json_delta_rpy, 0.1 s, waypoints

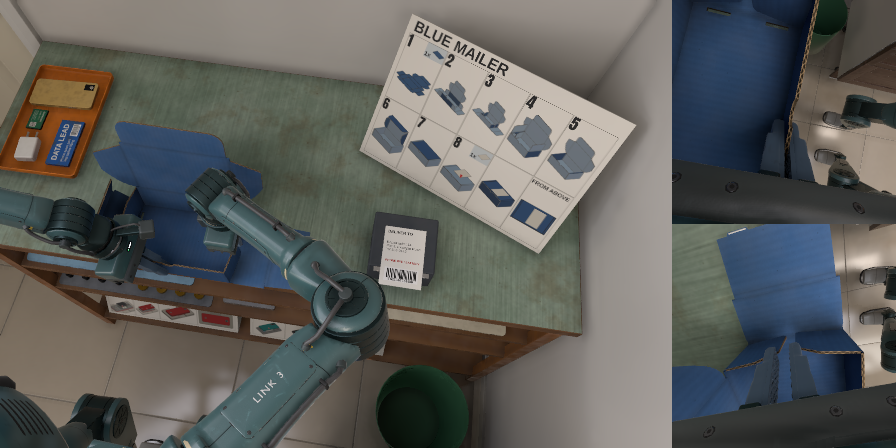R 491 -159 69, 9 1 -100, -100 -4 -9, 13. L 414 -27 32, 3 -42 -91, -100 -3 -2, 3. Base. Camera 156 -402 984, 40 7 -92, 19 -98 1

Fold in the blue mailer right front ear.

{"right": {"position": {"x": -1.3, "y": -0.8, "z": -3.0}, "rotation": {"roll": 0.0, "pitch": 0.3, "yaw": -0.2}}, "left": {"position": {"x": -0.2, "y": -0.2, "z": -0.5}, "rotation": {"roll": 0.1, "pitch": -0.6, "yaw": -0.1}, "grip": 0.00}, "base": {"forward": -0.5, "left": 0.2, "turn_left": 0.0}}
